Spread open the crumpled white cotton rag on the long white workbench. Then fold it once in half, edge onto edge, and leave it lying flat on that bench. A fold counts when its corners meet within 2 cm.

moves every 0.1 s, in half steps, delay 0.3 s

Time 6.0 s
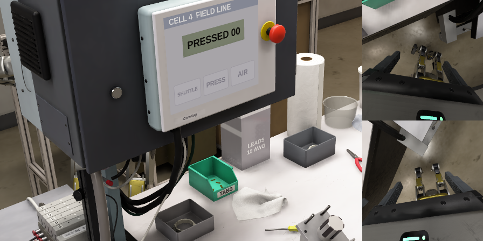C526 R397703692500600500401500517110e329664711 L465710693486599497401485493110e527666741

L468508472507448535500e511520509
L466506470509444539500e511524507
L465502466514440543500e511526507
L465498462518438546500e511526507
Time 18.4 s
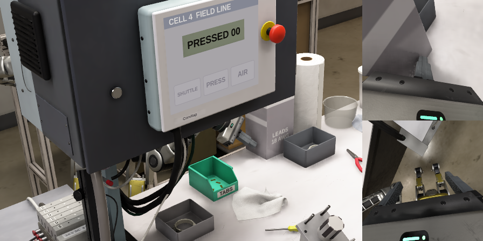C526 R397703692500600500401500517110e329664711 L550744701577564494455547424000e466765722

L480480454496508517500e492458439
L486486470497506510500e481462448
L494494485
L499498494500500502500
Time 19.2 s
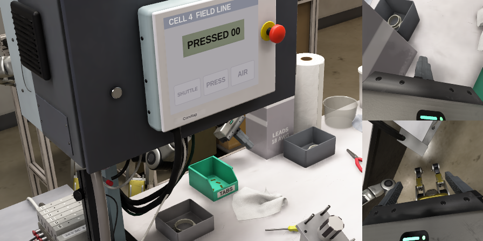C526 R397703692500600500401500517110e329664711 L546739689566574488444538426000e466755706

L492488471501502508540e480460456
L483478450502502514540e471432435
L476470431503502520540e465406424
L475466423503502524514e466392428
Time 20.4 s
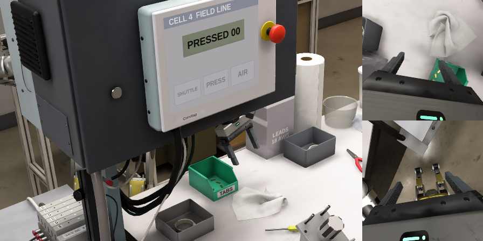C526 R397703692500600500401500517110e329664711 L539728653533593487426517434090e461716682

L509508462496508513500
L505504481497504505500
L503502494498502500500
hold
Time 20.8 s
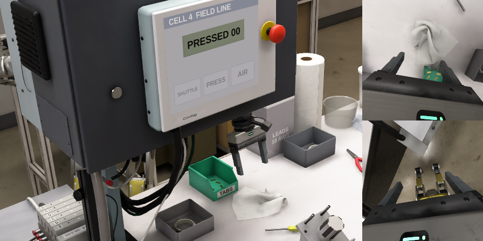C526 R397703692500600500401500517110e329664711 L542730639515597482418502443090e474705681

hold
L498504500500494502484
L494508499503488504500
L491514495505480507500
L489518493507474509500
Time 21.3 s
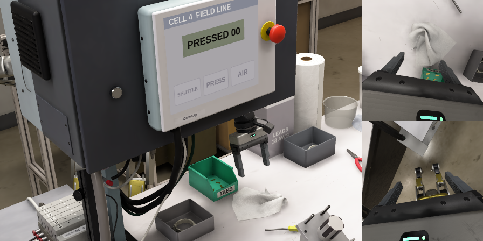C526 R397703692500600500401500517110e329664711 L542731637514597481417501444090e477703682

L489518495507470509500
L487518496507470509500
L487520494507470509500
L487520494507468509500
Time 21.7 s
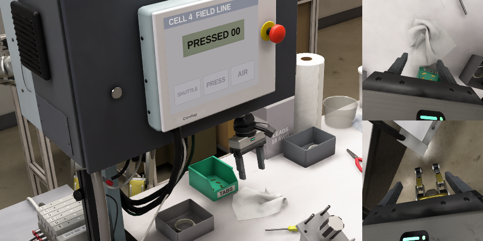C526 R397703692500600500401500517110e329664711 L541733636512598486426499433074e477703682

L485520494506468511500
L485522494506470511500
L483532492507472509500
L479542491505476507500
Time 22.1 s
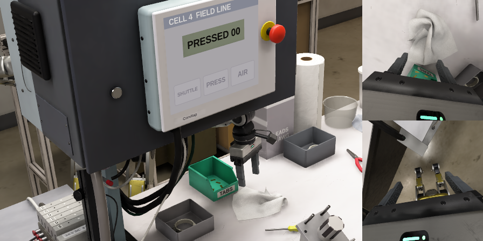C526 R397703692500600500401500517110e329664711 L538738635507600494444499417074e480702682

L481546493503486504500
L485542496
L494530499
L498516498
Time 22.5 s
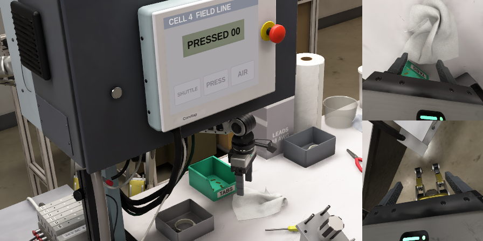C526 R397703692500600500401500517110e329664711 L534745634501600500463500407074e482703683

L500506500
L500502500
hold
hold
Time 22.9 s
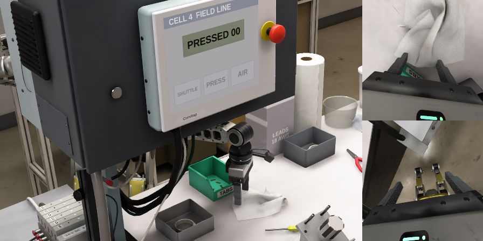C526 R397703692500600500401500517110e329664711 L532751633500600500464500407074e481707683

hold
L500502500
L500506500
L500508500
L500508500
L500510500
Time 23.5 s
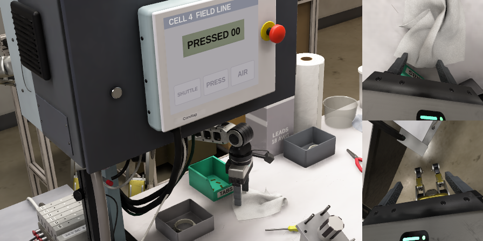C526 R397703692500600500401500517110e329664711 L532752633500600500464500407074e481707683

L500510500
L500510500
L500500500
hold
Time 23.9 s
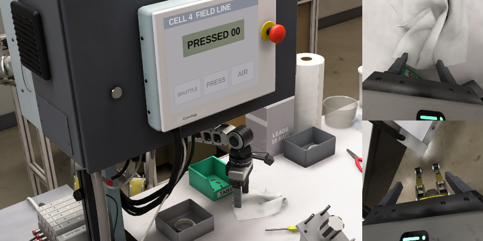C526 R397703692500600500401500517110e329664711 L532754633500600500464500407074e481708683

hold
hold
hold
hold
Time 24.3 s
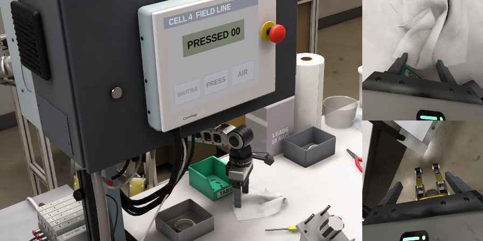C526 R397703692500600500401500517110e329664711 L532754633500600500464500407074e481708683

L507502505500504498522
L516504512497508496500
L528504524497514494500
L537504531497518492500
L543504536497522492500
L544504538495524493500
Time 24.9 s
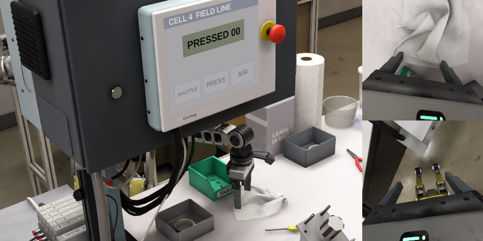C526 R397703692500600500401500517110e329664711 L533754634502600499462500408096e480709683

L542504539495526493500
L538504539497528494500
L538504541497528496500
L536504543497530496500
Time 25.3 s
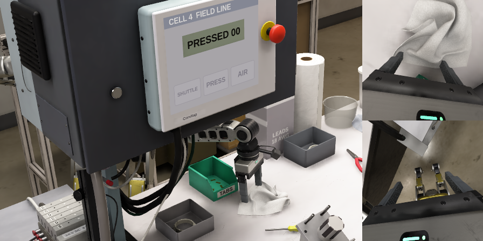C526 R397703692500600500401500517110e329664711 L542753642507600495448500415096e480713684

L534504544497532496500
L530504544498532498500
L525504549496530499500
L517504550495528497500e503516506
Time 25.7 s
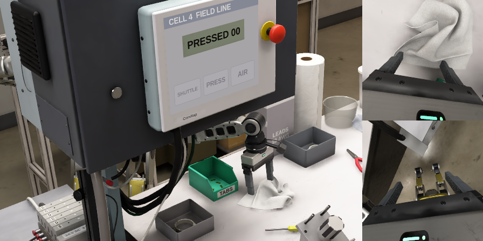C526 R397703692500600500401500517110e329664711 L550753650509599491431500428096e482717685

L507504552498526498500e497516505
L497504549498524500500e492510501
L491504540500518500500e488504498
L489502526500512500500e485496494
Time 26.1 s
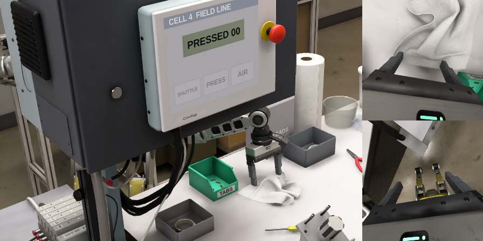C526 R397703692500600500401500517110e329664711 L555753660509599486416500445096e484721687

L494490513e493482491
L498474500e494464487
L498448488500494498500e491440481
L497428476497488496500e483426480
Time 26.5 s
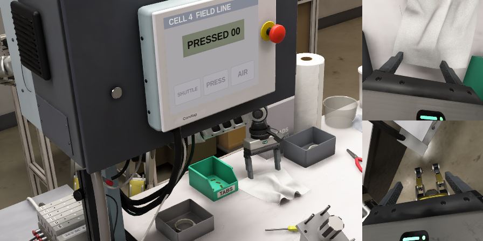C526 R397703692500600500401500517110e329664711 L554753669508598484410500457096e482722687

L495420466495480493500e477428483
L495424460493474491500e474444487
L495440466493478491500
L497460478495486495500
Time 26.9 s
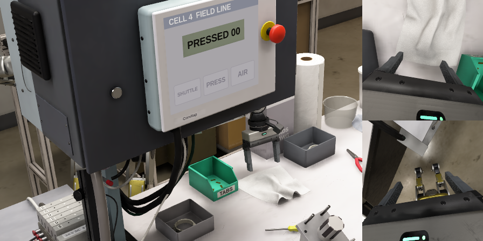C526 R397703692500600500401500517110e329664711 L553743666509598483411501454096e480710683

L500482488497492496500
hold
L500500500
hold
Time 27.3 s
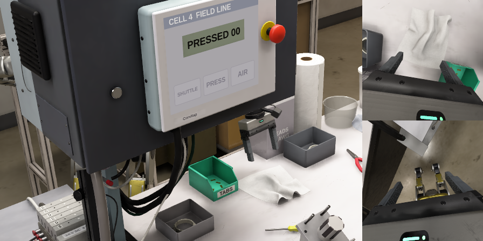C526 R397703692500600500401500517110e329664711 L552730660518596481420503440096e476701681

L502502498498500500460
L508508487496500499500
L519514473494502497500
L534526453489502493500
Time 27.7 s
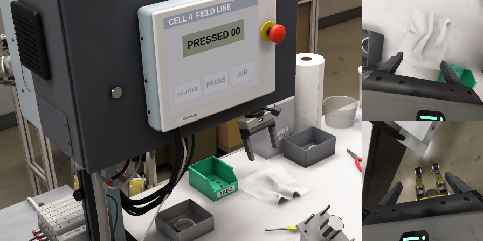C526 R397703692500600500401500517110e329664711 L553729659519596480421503439096e475701681

L548536437483500492500
L551542430481500491500
L548544435483502490500
L536552451487502494500
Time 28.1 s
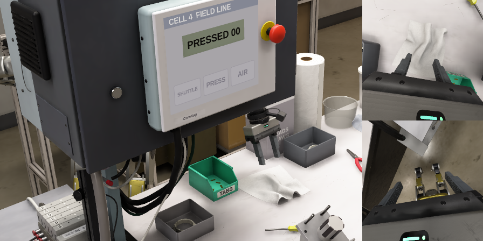C526 R397703692500600500401500517110e329664711 L558733651522594474420502440056e478702682

L524558466494500497500
L515554480
L509546489
L503530495
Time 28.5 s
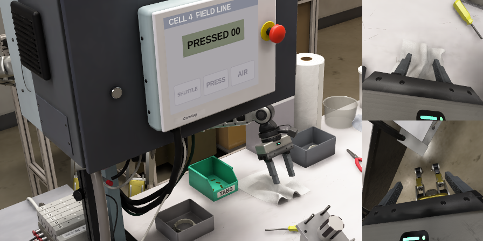C526 R397703692500600500401500517110e329664711 L567744639526590464420499440056e486706684

L500516498
L500506500
L500502500
hold
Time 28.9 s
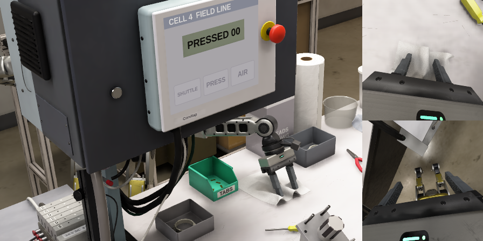C526 R397703692500600500401500517110e329664711 L569752637527589464420499440056e488710686

hold
L504502499500502500540
L506502499500504500540
L512502498500508500533
L514502496500510500500
